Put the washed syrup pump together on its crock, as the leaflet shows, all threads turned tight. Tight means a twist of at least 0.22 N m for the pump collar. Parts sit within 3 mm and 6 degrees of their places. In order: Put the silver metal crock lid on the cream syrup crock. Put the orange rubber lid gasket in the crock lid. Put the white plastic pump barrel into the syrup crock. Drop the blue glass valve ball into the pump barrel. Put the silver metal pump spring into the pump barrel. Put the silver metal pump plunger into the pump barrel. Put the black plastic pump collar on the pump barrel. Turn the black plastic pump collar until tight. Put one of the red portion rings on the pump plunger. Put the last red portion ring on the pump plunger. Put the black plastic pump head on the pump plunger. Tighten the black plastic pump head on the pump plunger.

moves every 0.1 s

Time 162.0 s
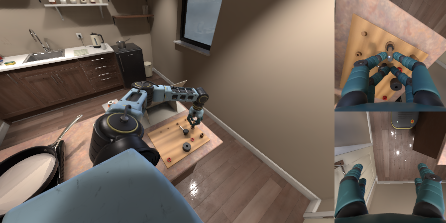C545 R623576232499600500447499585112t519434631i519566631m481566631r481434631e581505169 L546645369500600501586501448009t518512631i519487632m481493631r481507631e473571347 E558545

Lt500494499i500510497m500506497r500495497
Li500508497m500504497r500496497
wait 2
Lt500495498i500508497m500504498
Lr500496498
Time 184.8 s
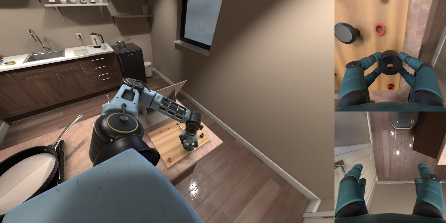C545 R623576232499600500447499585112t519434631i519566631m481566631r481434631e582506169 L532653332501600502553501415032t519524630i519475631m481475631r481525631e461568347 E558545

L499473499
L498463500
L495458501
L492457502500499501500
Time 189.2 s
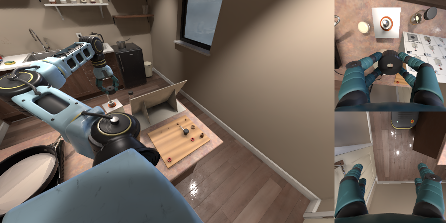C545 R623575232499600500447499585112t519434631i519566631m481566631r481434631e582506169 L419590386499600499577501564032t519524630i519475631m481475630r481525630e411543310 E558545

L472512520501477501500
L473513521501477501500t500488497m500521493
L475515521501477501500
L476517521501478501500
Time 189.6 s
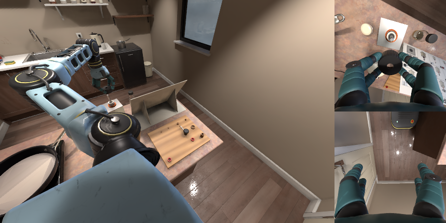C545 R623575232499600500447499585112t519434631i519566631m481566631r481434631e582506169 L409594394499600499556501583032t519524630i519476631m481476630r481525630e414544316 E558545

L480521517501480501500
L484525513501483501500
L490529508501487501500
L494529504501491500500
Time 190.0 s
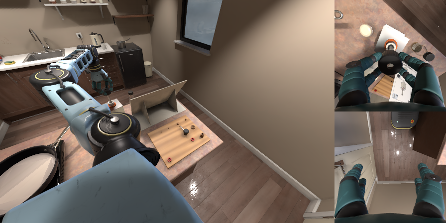C545 R623575232499600500447499585112t519434631i519566631m481566631r481434631e582506169 L403601398499600499539501592032t519524630i519476631m481476630r481525630e418547322 E558545

L497525501
L499519500500497500500
L500512499
hold
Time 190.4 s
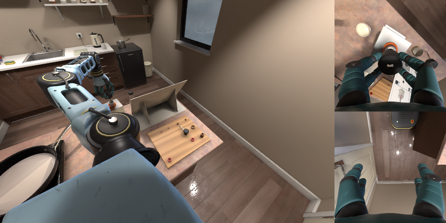C545 R623575232499600500447499585112t519434631i519566631m481566631r481434631e582506169 L402609399499600499533501594032t519524630i519476631m481476630r481525630e419549323 E558545

hold
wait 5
L500498498
hold
hold
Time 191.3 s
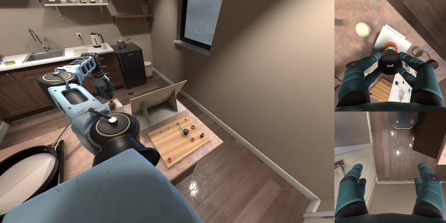C545 R623575232499600500447499585112t519434631i519566631m481566631r481434631e582506169 L402610399499600499533501594032t519524630i519476631m481476630r481525630e419549323 E558545

hold
L499499498
L499500498501500501500
L499501498
L499503498
L499504498501500500500
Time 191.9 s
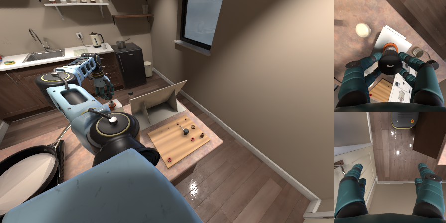C545 R623575232499600500447499585112t519434631i519566631m481566631r481434631e582506169 L402610399498600500533501594032t519524630i519476631m481476630r481525630e418549323 E558545

L500506498
L500506498
L500507498i501522492m501520494r501478492
L499506498
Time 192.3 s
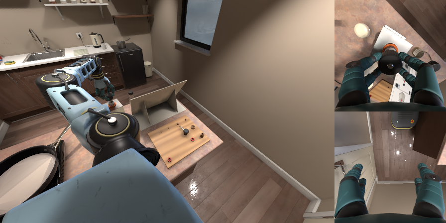C545 R623575232499600500447499585112t519434631i519566631m481566631r481434631e582506169 L402612399499600500533500594032t519524630i519476631m481476630r481525630e418550322 E558545

L499506499
L499506499
L500507498
L500506498
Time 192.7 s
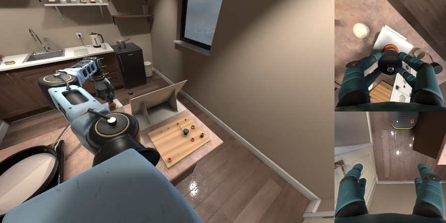C545 R623575232499600500447499585112t519434631i519566631m481566631r481434631e582506169 L402614399499600500533500594032t519524630i519476631m481476631r481525630e418550323 E558545

L500506498
L499506498
L499506498
L499506499
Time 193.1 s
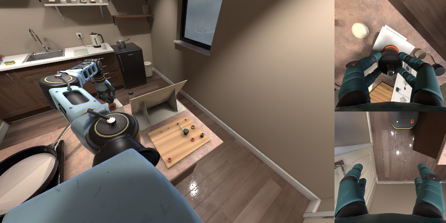C545 R623575232499600500447499585112t519434631i519566631m481566631r481434631e582506169 L402617399499600500533500594032t519524630i519476631m481476631r481525630e418551323 E558545

L500506498
L500506498
L501507498
L500507498
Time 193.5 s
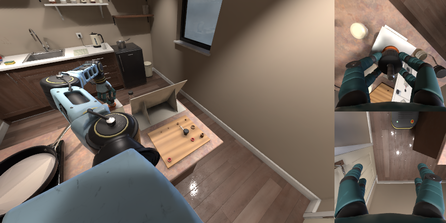C545 R623575232499600500447499585112t519434631i519566631m481566631r481434631e582506169 L402619399499600500533500594032t519524630i519476631m481476631r481525630e418552323 E558545

L500507499t499488497i501522492m501520494r501478492
L500506499i501522492m501520494r501478492
L500506499i501522492m501520494r501478492
L500506498i501522491m501520493r501478492
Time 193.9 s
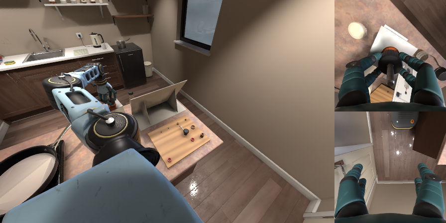C545 R623575232499600500447499585112t519434631i519566631m481566631r481434631e582506169 L402622399499600500533500594032t519524630i519476631m481476631r481525630e419553324 E558545

L499506498i501522491m501520493r501478492
L499506498i501522492m501520494r501478492
L499506498i501522492m501520494r501478492
L500499498i501522492m501520494r501478492
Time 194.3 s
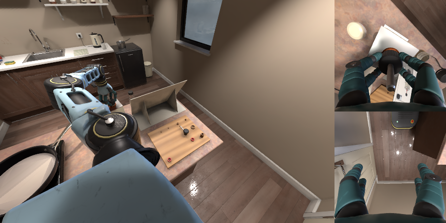C545 R623575232499600500447499585112t519434631i519566631m481566631r481434631e582506169 L402623399499600501533500594032t519524630i519476630m481476631r481525630e419553324 E558545

Li501522492m501519494r501478492
Li501521492m501519494r501478492
Li501521492m501519494r501478492
Li501522492m501519494r501478492
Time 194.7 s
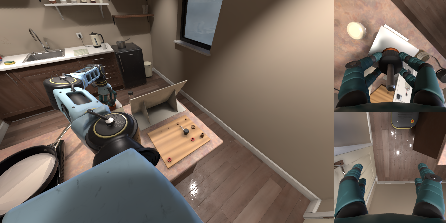C545 R623575232499600500447499585112t519434631i519566631m481566631r481434631e582506169 L402623399499600500533500594032t519524630i519476630m481476631r481525630e419553324 E558545

Li501522492m501519494r501478492
L500499498500501500500i501521492m501519494r501478492
L500500498500507500500i501521492m501519494r501478492
L500500498500516500500i501521492m501519494r501478492
L500500498500528500500i501522492m501519494r501478492
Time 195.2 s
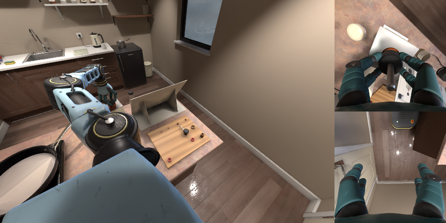C545 R623575232499600500447499585112t519434631i519566631m481566631r481434631e582506169 L402623399499600500539500592032t519524630i519476630m481476631r481525630e419553324 E558545

L500500498500538500500i501521492m501519494r501478492
L500500498500545500500i501521492m501519494r501478492
L500500498501548500500i501521492m501519494r501478492
L500500498501550500500i501522492m501519494r501478492
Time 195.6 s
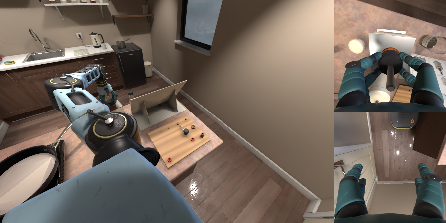C545 R624575232499600500447499585112t519434631i519566631m481566631r481434631e582506169 L402623399499600501570500571032t519524630i519476630m481476631r481525630e419553324 E558545

L500500498500550500500i501522492m501519494r501478492
L500500498500550500500i501522492m501519494r501478492
L500500498500550500500i501522492m501519494r501478492
L500500498500550500500i501522492m501519494r501478492
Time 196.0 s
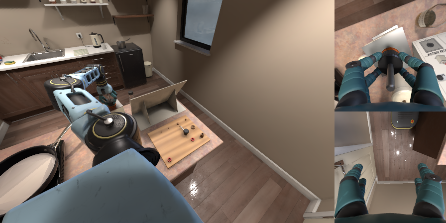C545 R624575232499600500447499585112t519434631i519566631m481566631r481434631e582506169 L403623400499600502598500518032t519524630i519476630m481476631r481525630e419554324 E558545

L500500498500550500500i501522492m501519494r501478492
L500500498500550500500i501522492m501519494r501478492
L500500498500550500500i501522492m501519494r501478492
L500500498500550500500i501522492m501519494r501477492
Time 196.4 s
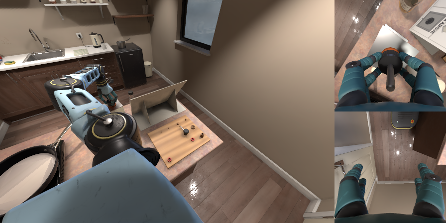C545 R623575232499600500447499585112t519434631i519566631m481566631r481434631e582506169 L404623399500600502594500465032t519524630i519476630m481476631r481525630e419554324 E558545

L500500498500550500500i501522492m501519494r501477492
L500500498500550500500i501522492m501519494r501478492
L500500498500550500500i501522492m501519494r501478492
L500500498500550499500i501522492m501519494r501478492
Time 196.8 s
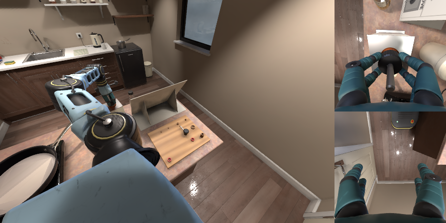C545 R623575232499600500447499585112t519434631i519566631m481566631r481434631e582506169 L405623399501600501562501421032t519524630i519476630m481476631r481525630e419555324 E558545

L500500498500550499500i501522492m501519494r501478492
L500500498500550500500i501522492m501519494r501478492
L500500497500550500500i501522492m501519494r501478492
L500500497500550500500i501522492m502519494r501478492
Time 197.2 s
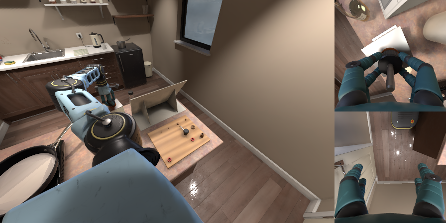C545 R623575232499600500447499585112t519434631i519566631m481566631r481434631e582506169 L405624398502600501519500402032t519524630i519476630m481476631r481525630e419555324 E558545

L500500497500550500500i501522492m502520494r501478492
L500500498500550500500i501522492m502520494r501478492
L500500498500550500500i501522492m502520494r501478492
L500500498499550500500i501522492m502520494r501478492
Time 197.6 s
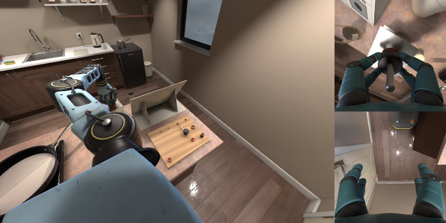C545 R623575232499600500447499585112t519434631i519566631m481566631r481434631e582506169 L404624397502600500459501409032t519524630i519476630m481476631r481525630e419555324 E558545

L500500498499550500500i501522492m502520494r501478492
L500500498500550500500i502522492m502520493r501478491
L500500497500549500500i502522492m502520493r502478491
L500500497500549500500i502522492m502520493r502478491
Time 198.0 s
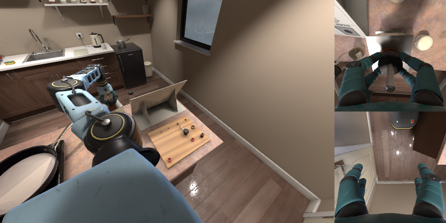C545 R623575232499600500447499585112t519434631i519566631m481566631r481434631e582506169 L404624396501600499417500444032t519524630i519476630m481476631r481525630e419555324 E558545

L500500497500549500500i502522492m502520494r502478492
L500500498500550500500i502522492m502520494r502478492
L500500498500550500500i502521492m502520494r502478492
L500500498500550501500i502521492m502520494r502478492
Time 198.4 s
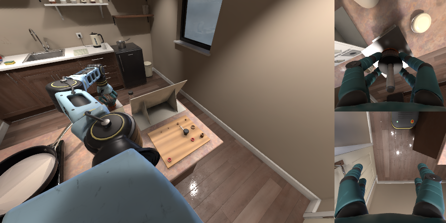C545 R623575232499600500447499585112t519434631i519566631m481566631r481434631e582506169 L403624396501600498400501495032t519524630i519476630m481476631r481525630e419556324 E558545

L500500498500550501500i502521492m502520494r502478492
L499500498500550500500i502521492m502520494r502478492
L499500498500549500500i502521492m502520494r502478492
L499500498500549500500i502521492m502520494r502478492
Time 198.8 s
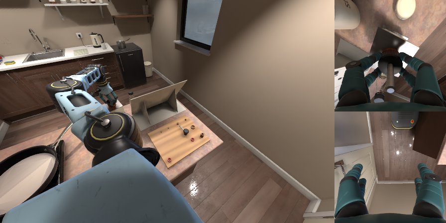C545 R623575232499600500447499585112t519434631i519566631m481566631r481434631e582506169 L402624397500600498412500548032t519524630i519476630m481476631r481525630e419556324 E558545

L500500498500548500500i502522492m502520494r502478492
L500500498500542500500i502522492m502520494r502478492
L500500498500533500500i502521492m502520494r502478492
L500500498501521500500i502521492m502520494r502478492
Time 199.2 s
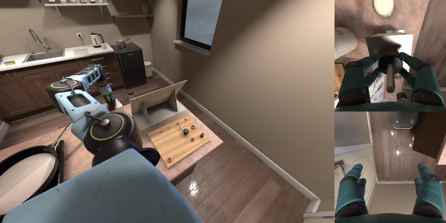C545 R623575232499600500447499585112t519434631i519566631m481566631r481434631e582506169 L402624397499600499444501583032t519524630i519476630m481476631r481525630e419556324 E558545

L500500498501511500500i502521492m502520493r502478492
Li502521492m502519493r502478492
Li502521492m502519494r502478492
Li502521492m502519494r502478492
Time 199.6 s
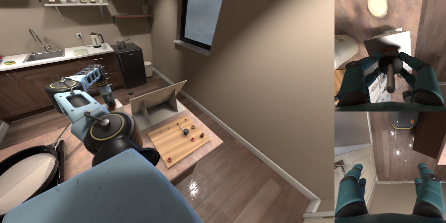C545 R623575232499600500447499585112t519434631i519566631m481566631r481434631e582506169 L402624398499600499452500588032t519524630i519476630m481476631r481525630e419556323 E558545

Li502521492m502519494r502478492
L500499498500500500500t499491498i501516495m501515496r501483495
Lt500497500i500506499m500505499r500494499
Lt500501500i500499500m500499500r500501500
Lt500503500i500497500m500497500r500503500
L499500498t500505500i500495500m500495500r500504500
Lt500508500i500491500m500490500r500508500
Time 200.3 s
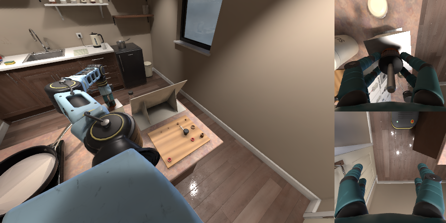C545 R623575232499600500447499585112t519434631i519566631m481566631r481434631e582506169 L402624397499600499452500588041t519529631i519472630m481472631r481529631e418556323 E558545

Lt500508500r500508500
Lt500504500i500495500m500494500r500505500
Lm500498500r500501500
hold
L500499499500498500500
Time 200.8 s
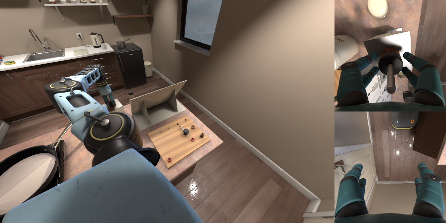C545 R623575232499600500447499585112t519434631i519566631m481566631r481434631e582506169 L402624397499600499452500588052t519534631i519466630m481466631r481534631e418556323 E558545

L500499499500489500500
L500499498500477500500
L500499498500459500500
L500499498500445500500
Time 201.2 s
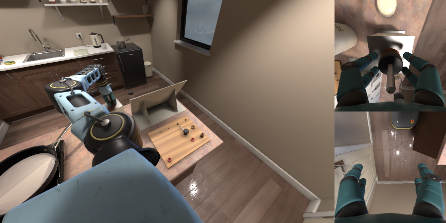C545 R623575232499600500447499585112t519434631i519566631m481566631r481434631e582506169 L402624397499600499429500571052t519534631i519466630m481466631r481534631e419556323 E558545

L500499498500435500500
L500499498500431500500
L499498498500429500500
L499498498500429500500
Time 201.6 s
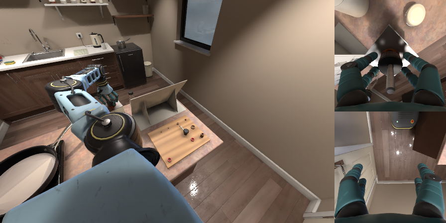C545 R623575232499600500447499585112t519434631i519566631m481566631r481434631e582506169 L403624396500600498400500503052t519534631i519466630m481466631r481534631e419555324 E558545

L500499499500428500500
L500499499500428500500
L500499499500428500500
L500499498500429500500
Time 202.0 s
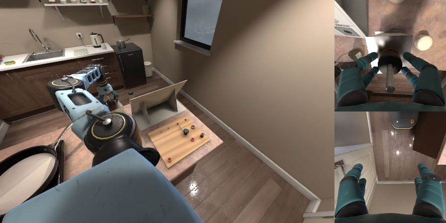C545 R623575232499600500447499585112t519434631i519566631m481566631r481434631e582506169 L404624396501600498427500431052t519534631i519466630m481466631r481534631e419555324 E558545

L500499498500429500500
L500499498500429500500
L499499499500428500500
L499499499501428500500
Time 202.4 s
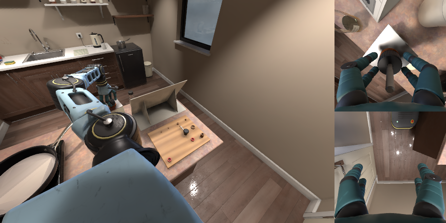C545 R623575232499600500447499585112t519434631i519566631m481566631r481434631e582506169 L405624397502600499497499400052t519534631i519466630m481466631r481534631e420554325 E558545

L499499498501428500500
L500499498500429500500
L500499498500429500500
L500499499500429500500
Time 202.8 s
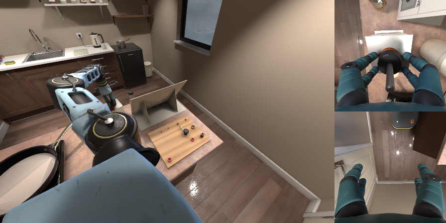C545 R623575232499600500447499585112t519434631i519566631m481566631r481434631e582506169 L405624399501600501569500427052t519534631i519466630m481466631r481534631e420554325 E558545

L500499499500428500500
L500499498500428500500
L500499498500428500500
L499499498500429500500
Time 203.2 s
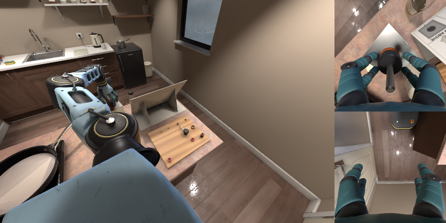C545 R623575232499600500447499585112t519434631i519566631m481566631r481434631e582506169 L404624399500600501600500498052t519534631i519466630m481466631r481534631e419553324 E558545

L500499498501429500500e499500498
Re500500501 L500499498500429501500
L500499498500428501500e499500499
L500499498500430500500
